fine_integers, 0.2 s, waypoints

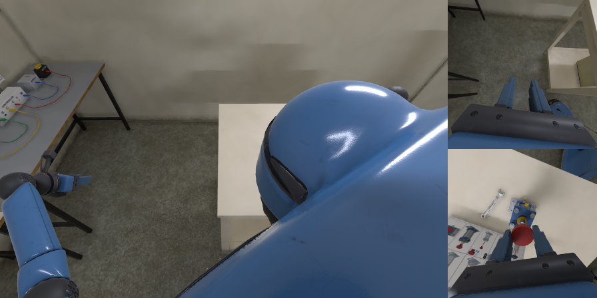R 37 -799 241, 0 0 -100, 33 94 0, 42. L 722 9 207, 31 -48 -82, -84 -54 0, 30. Base. Head -48 52. Camera 81 -56 876, 41 -46 -79, -74 -67 0
3689,-79914,24108,5271,30945,-22,4242,72243,916,20741,24163,-13132,7571,3036,0,0,0,-8389,9076

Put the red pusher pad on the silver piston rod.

3776,-80008,23673,5271,30945,-20,3297,72206,962,20718,24162,-13132,7568,3036,-14,-21,-3,-8372,9078
